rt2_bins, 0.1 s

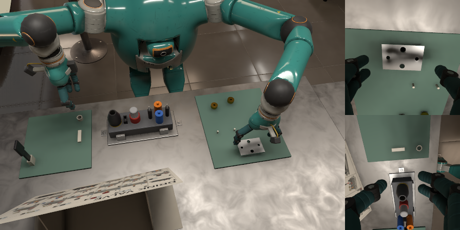R 446 -292 205, 0 1 -100, -100 1 0, 48, tips 0 -33 146, 12 32 146, -12 32 147. L 595 254 67, -1 -1 -100, 1 -100 1, 102, tips 0 60 146, 12 -59 147, -12 -59 147. Base. Camera 979 -81 821, -56 9 -82, 16 99 1

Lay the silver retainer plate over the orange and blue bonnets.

0 128 128 128 128 128 128 157 128 128 128 128 128 128 128 128 128 128 128 124 128 128 128 48 128 128 128 128 128 128 128 128 128 128 128 128
